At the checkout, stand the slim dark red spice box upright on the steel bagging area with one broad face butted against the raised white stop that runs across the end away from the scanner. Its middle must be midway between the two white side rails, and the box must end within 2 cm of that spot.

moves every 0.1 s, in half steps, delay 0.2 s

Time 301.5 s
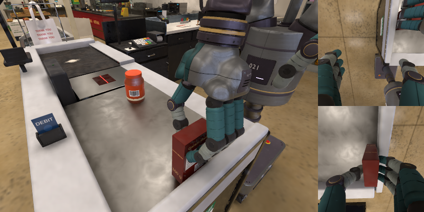C534 R517575326488599488561498421039t500465731i537533734m500533734r463533734e565449435 L584538313499600500438500579202t500620732i537383734m500383734r463383734e655396383

hold
hold
R499494505
hold
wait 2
R502496503
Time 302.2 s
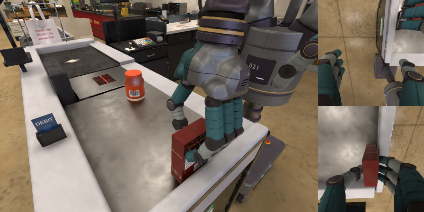C534 R516575326488599488561498421039t500465731i537533734m500533734r463533734e565448435 L584538313500600500438500579202t500620732i537383734m500383734r463383734e655396383

R504498500
R507500496500498500500
R507500496
R506498499
R506498499498500501500
R504500500
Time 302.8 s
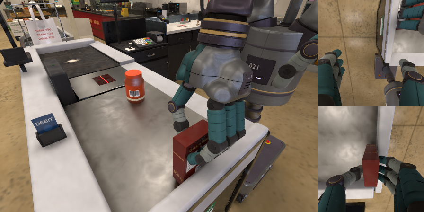C534 R518576325488599488562498421039t500465731i537533734m500533734r463533734e565450434 L584538313499600500438500579202t500620732i537383734m500383734r463383734e655396383

R504500502
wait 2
Rt500509498i500494499m500494499r500495499
Rt500504499i500498499m500498499r500498499
Rt500499500i500501500m500501500r500501500
hold
Rt500498500i500502500m500502500r500502500
Rt500498500i500502500m500502500r500502500
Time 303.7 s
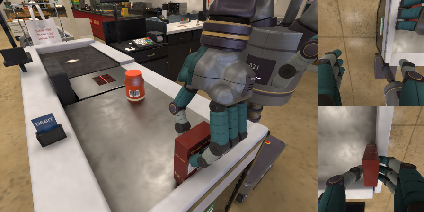C534 R518577324488598488562498421043t500463731i537535734m500534734r463534734e566450434 L584538313499600500438500579202t500620732i537383734m500383734r463383734e655396383

Rt500496500i500505500m500505500r500505500
Rt500489500i500510500m500510500r500510500
Ri500510500m500510500r500510500
Rt500492500
hold
hold
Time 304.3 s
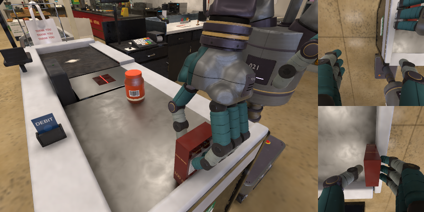C534 R518577324488598488562498421063t500453731i537545734m500545734r463545734e566450434 L584538313499600500438500579202t500620732i537383734m500383734r463383734e655396383

hold
R503478505
R504456507
R508424509
R510404513
R511394515
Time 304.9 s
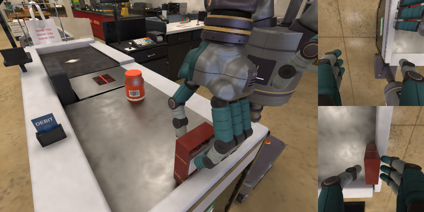C534 R519571325487598487562498421067t500451731i537547734m500547734r463547734e567444436 L584538313500600500438500579202t500620732i537383734m500383734r463383734e655396383

R511394515
R510410513
R508432509
R504462507
hold
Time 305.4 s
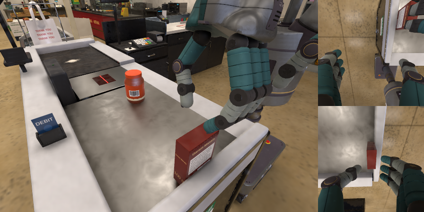C534 R521547327487598486562497421067t500451731i537547734m500547734r463547734e569431442 L584538313500600500438500579202t500620732i537383734m500383734r463383734e655396383

hold
R502498503
hold
hold
R503494505
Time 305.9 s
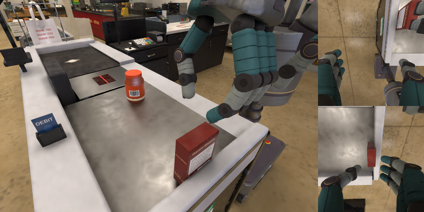C534 R521544328488598488562498421067t500451731i537547734m500547734r463547734e569431442 L584538313500600500438500579202t500620732i537383734m500383734r463383734e655396383

hold
R502496503
hold
hold
hold
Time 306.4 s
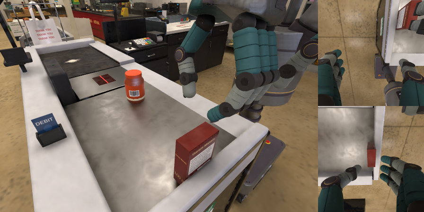C534 R522544328487598488562498421067t500451731i537547734m500547734r463547734e569431442 L584538313499600500438500579202t500620732i537383734m500383734r463383734e655396383

hold
hold
hold
hold
hold
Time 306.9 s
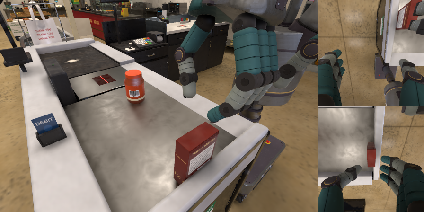C534 R522544328488598488562498421067t500451731i537547734m500547734r463547734e569431442 L584538313500600500438500579202t500620732i537383734m500383734r463383734e655396383

hold
hold
hold
hold
hold
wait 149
done
